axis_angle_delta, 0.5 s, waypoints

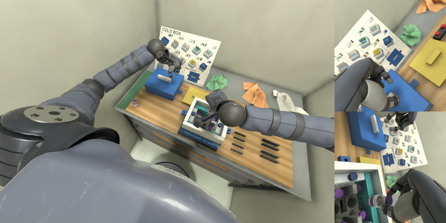R 474 -28 200, 32 -23 -92, 73 68 8, 7, tips 15 32 124, 16 63 125, 7 45 63, -10 42 57, -22 42 51. L 591 230 200, 0 0 -100, -94 33 0, 15, tips 15 -25 125, 15 -68 125, 6 -44 74, -10 -40 66, -22 -39 60. Base. Camera 109 30 684, 44 23 -87, 45 -89 0

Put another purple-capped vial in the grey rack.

right position: 0.1 0.1 -5.9; rotation: 0.43 -0.90 0.02 1.6; gripper: 0.0; thumb: 0.1 1.4 -0.4; index: 0.2 -1.3 -0.4; middle: 0.0 0.0 0.0; ring: 0.0 0.0 0.0; little: 0.1 -0.1 0.1
left position: 0.0 0.1 0.0; rotation: 0.18 0.58 -0.80 0.2; thumb: 0.0 0.0 0.0; index: 0.0 0.1 0.0; middle: 0.0 0.0 0.0; ring: 0.0 0.0 0.0; little: 0.0 0.0 0.0
base: 0.0 0.0 0.0
